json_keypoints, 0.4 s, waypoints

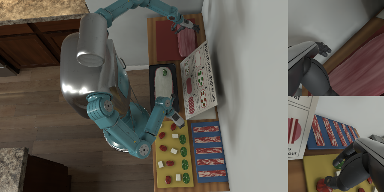R 406 -239 931, 0 1 -100, 60 -80 0, 17, tips 15 25 124, 15 70 126, 6 43 74. L 578 408 931, 0 0 -100, -99 10 0, 96, tips 15 32 111, 21 -125 112, 4 -125 113. Base. Camera 288 -636 2367, -4 39 -92, 99 -11 -9
{"right": {"points": [405.3, -239.3, 1051.3, 394.6, -223.8, 931.3, 416.9, -253.2, 931.2], "thumb": [14.9, 24.5, 124.3], "index": [15.4, 69.8, 125.8], "middle": [6.4, 43.2, 74.0]}, "left": {"points": [578.6, 408.0, 1050.6, 520.7, 413.7, 930.7, 636.1, 402.1, 930.5], "thumb": [15.2, 31.6, 111.2], "index": [21.3, -124.8, 112.0], "middle": [3.9, -124.8, 112.9]}, "base": [0.0, 0.0, 0.000]}

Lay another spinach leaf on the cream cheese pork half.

{"right": {"points": [425.9, -328.4, 1032.3, 419.1, -310.8, 912.2, 432.7, -346.2, 912.3], "thumb": [14.9, 24.7, 124.3], "index": [15.3, 69.5, 125.8], "middle": [6.3, 43.3, 74.2]}, "left": {"points": [578.7, 408.0, 1050.8, 520.7, 413.8, 931.0, 636.1, 402.2, 930.7], "thumb": [14.5, 32.4, 110.5], "middle": [4.0, -124.8, 112.9]}, "base": [-0.1, -0.2, 0.000]}
